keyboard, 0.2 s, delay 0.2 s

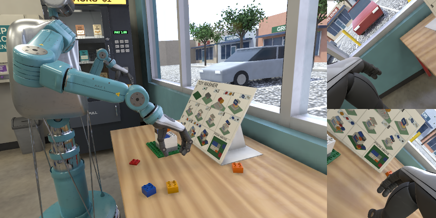R 14 295 616, 0 100 0, 97 0 23, 39, tips 15 21 124, 21 74 125, 4 77 125. L -261 142 1290, 0 100 0, -88 0 -47, 96, tips 15 12 123, 21 -106 124, 4 -106 125. Base. Camera 385, -2 24 97, 100 7 0

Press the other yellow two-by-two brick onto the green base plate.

R> a4 f14 s24 e1 z7
